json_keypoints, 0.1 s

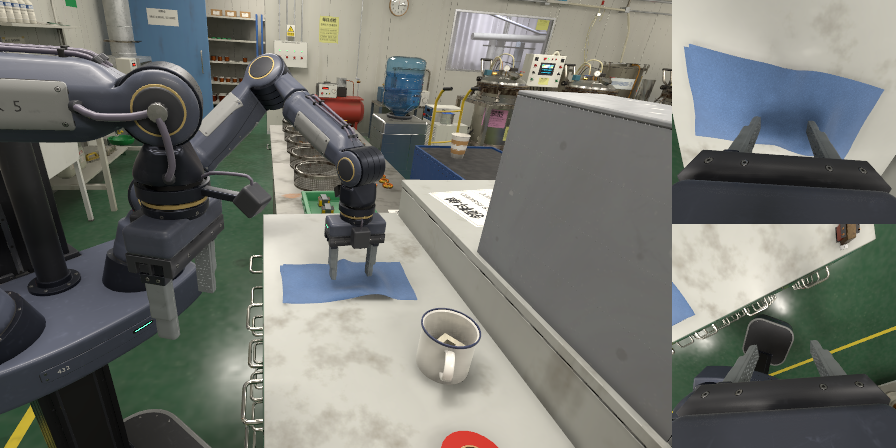R 460 -10 173, 0 0 -100, 42 -91 0, 75. L 457 361 33, 0 0 -100, 65 76 0, 66. Camera 790 -213 456, -50 75 -43, 82 57 6
{"right": {"points": [460.3, -9.9, 292.6, 440.1, 32.8, 172.6, 480.3, -52.8, 172.6]}, "left": {"points": [457.3, 360.8, 153.0, 485.2, 393.4, 33.0, 429.8, 327.9, 33.0]}}

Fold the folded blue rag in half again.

{"right": {"points": [460.1, -10.2, 292.7, 439.9, 32.5, 172.7, 480.1, -53.1, 172.7]}, "left": {"points": [471.3, 348.3, 179.7, 496.5, 377.7, 59.6, 446.3, 318.3, 59.7]}}
